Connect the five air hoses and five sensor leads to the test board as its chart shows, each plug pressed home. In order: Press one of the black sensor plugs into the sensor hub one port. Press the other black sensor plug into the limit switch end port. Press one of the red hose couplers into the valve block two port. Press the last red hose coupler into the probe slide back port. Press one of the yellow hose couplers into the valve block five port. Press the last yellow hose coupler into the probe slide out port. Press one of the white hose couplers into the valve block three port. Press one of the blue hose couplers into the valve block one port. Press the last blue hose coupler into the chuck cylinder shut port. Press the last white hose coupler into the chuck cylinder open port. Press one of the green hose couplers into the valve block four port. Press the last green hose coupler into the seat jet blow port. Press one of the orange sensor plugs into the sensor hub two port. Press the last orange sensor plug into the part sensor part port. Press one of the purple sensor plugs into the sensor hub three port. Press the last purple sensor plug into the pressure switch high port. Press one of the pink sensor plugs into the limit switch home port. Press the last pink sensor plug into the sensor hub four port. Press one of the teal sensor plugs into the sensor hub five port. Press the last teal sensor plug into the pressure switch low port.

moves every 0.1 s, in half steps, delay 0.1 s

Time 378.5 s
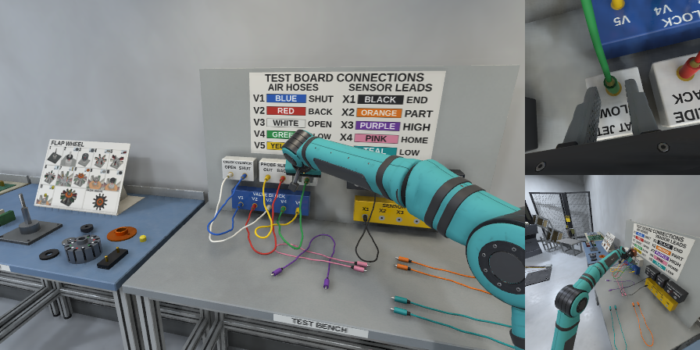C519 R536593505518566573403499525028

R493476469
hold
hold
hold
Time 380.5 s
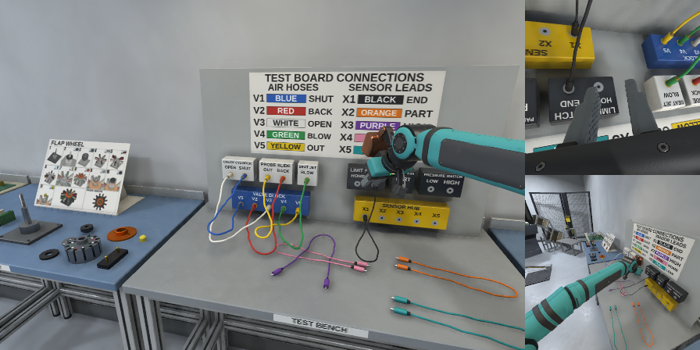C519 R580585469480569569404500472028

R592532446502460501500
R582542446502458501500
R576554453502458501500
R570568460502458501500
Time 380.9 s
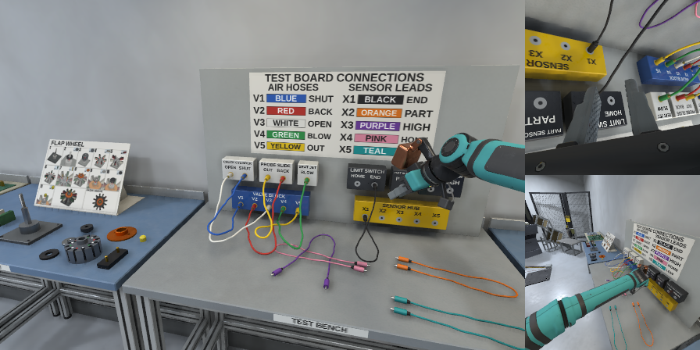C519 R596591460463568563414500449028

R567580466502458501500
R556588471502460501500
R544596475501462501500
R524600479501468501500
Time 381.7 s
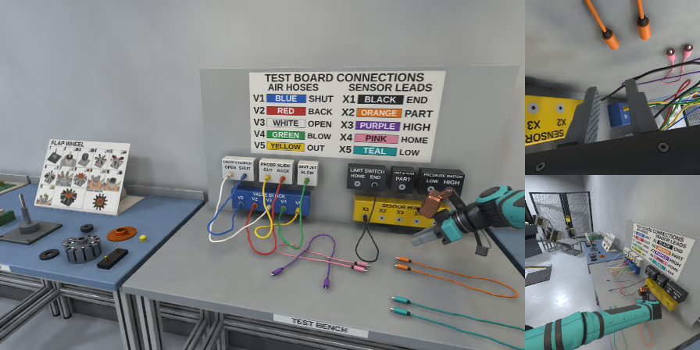C519 R609626452439566544442501419031

R490546499500494500496
R493524500500498500500
hold
R499500498
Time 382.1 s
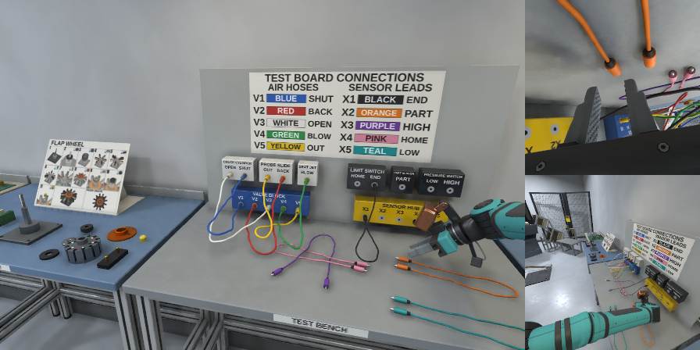C519 R608632452438566542444500417027

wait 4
R499498498
R497500499
hold
hold
hold
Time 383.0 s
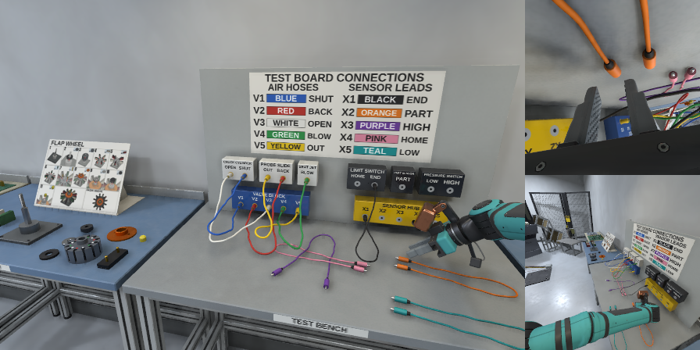C519 R607632452438566542444500417027

R496500498500494500500
R491506501500488500500
R485514502500482500500
R483520503500482500500
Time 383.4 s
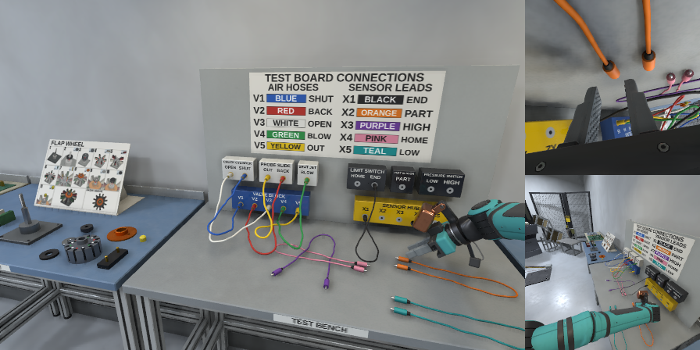C519 R606634453436567539449500414027

R484520504500486500500
R488520504500492500500
R493518503
R498514501
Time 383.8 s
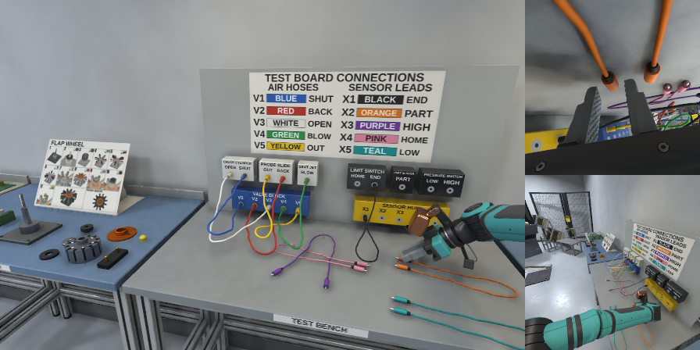C519 R604637454434567534454500411027

R500506500
hold
hold
R499498498500500500473
hold
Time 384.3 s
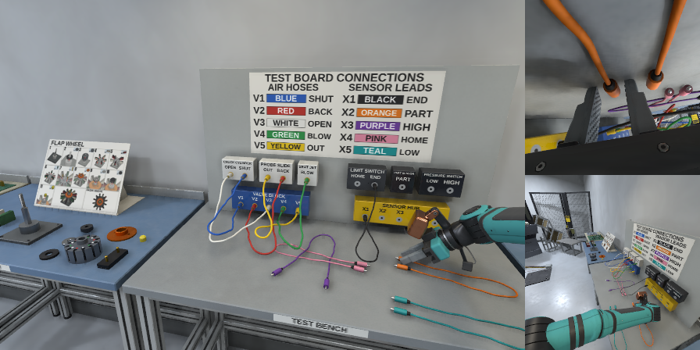C519 R603639454434567534454500411027

hold
hold
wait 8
R505484502
R510472508
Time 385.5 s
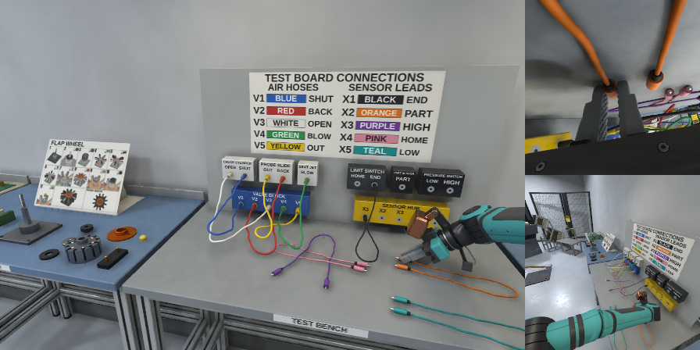C519 R603639454434567534454500411013

R521462521495502503500
R531462534489502505500
R541464551481502511500
R544466561476504514500
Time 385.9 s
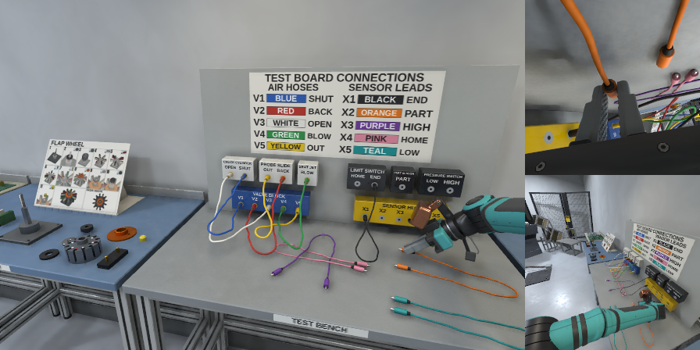C519 R607633458433567532453495412013

R534468557476514516500
R517472545480526514500
R501478529484534513500
R493484520486538512500
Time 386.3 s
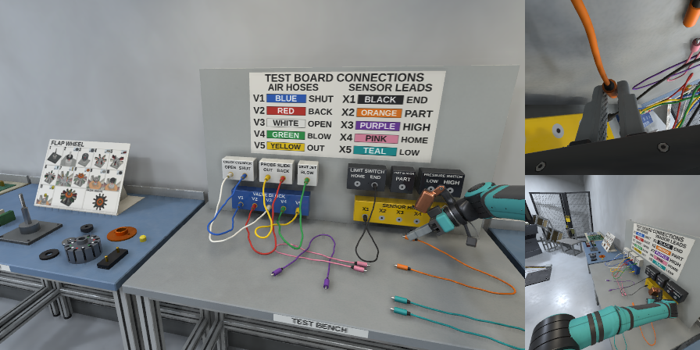C519 R613628468430565529446479419013

R491488515489540512500
R489490513489540513500
R488488510490540513500
R487492509490540512500
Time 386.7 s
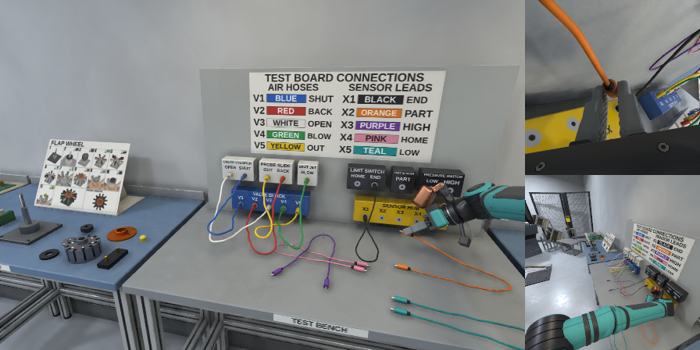C519 R611626471434562542429467438013

R485492510492540512500
R484494510492540512500
R483494512493540512500
R484496513493540515500
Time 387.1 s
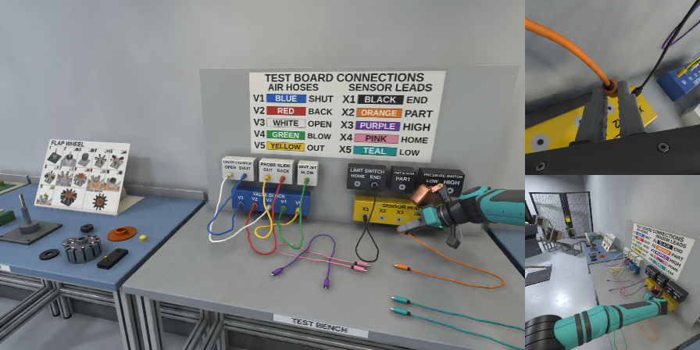C519 R608625474441560555419458459013

R485496514495540513500
R483496516496540513500
R481496520498540510500
R480500521497542508500
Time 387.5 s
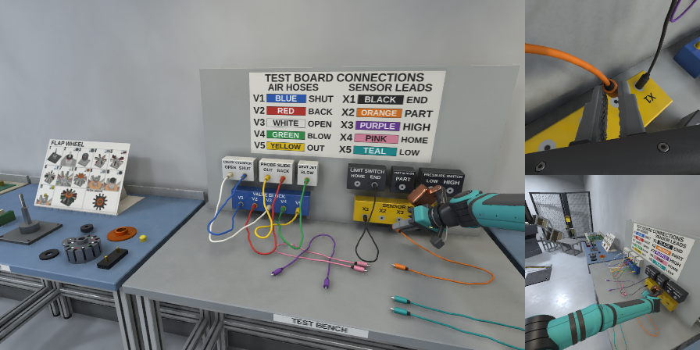C519 R606625477450558565416450479013

R480498521498542506500
R480498520499542504500
R481500520500542502500
R481500519500542500500
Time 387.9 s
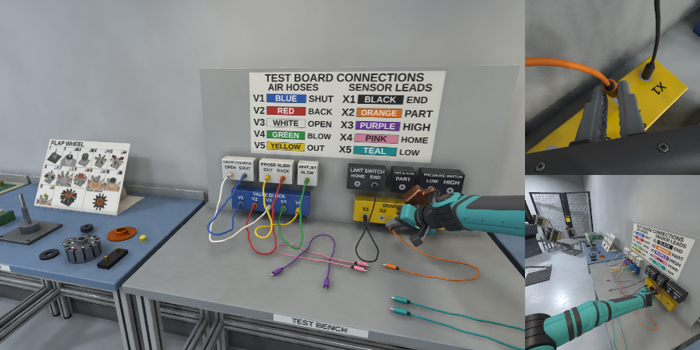C519 R601626481468557576415447504013

R484500516502536500500
R489498513502528500500
R495498513502516500500
R500496514
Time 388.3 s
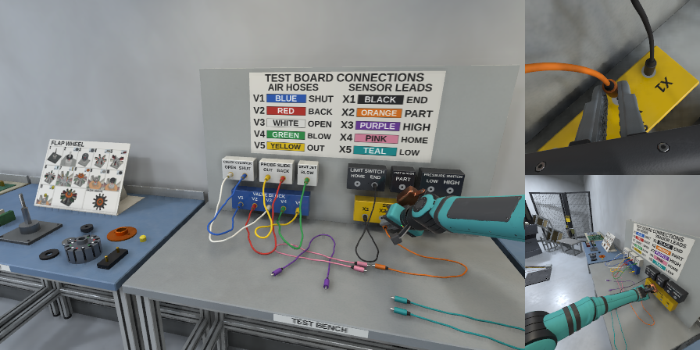C519 R599626484482557581417447519013

R504496513
R505498513
R504498511
R502498512
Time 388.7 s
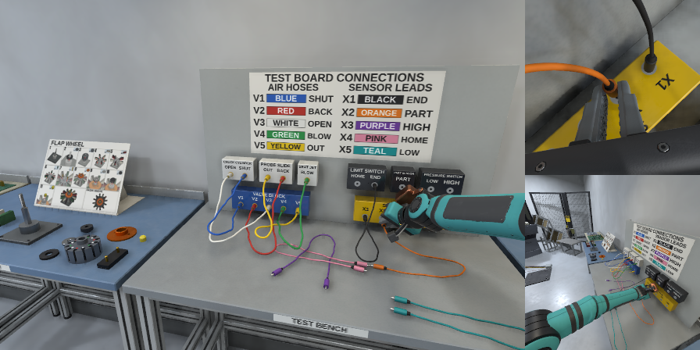C519 R600626487484556581417447520013

R504496509
R503496507
hold
hold
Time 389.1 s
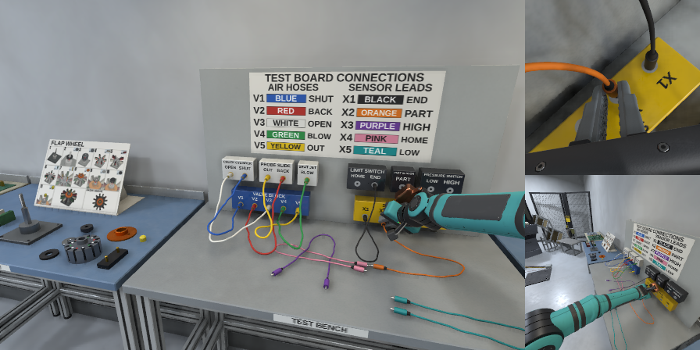C519 R600626489484556581417447520013

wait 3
R500496500
R501496504
R501496506502502500500
R503496506
R503496506
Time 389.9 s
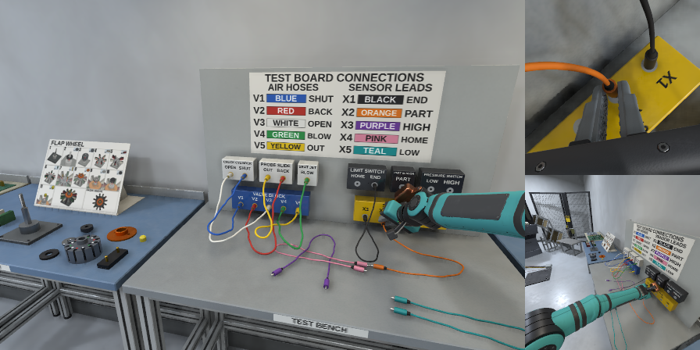C519 R600626490484556581417447520013

hold
R503498506
R501498504
R501496506
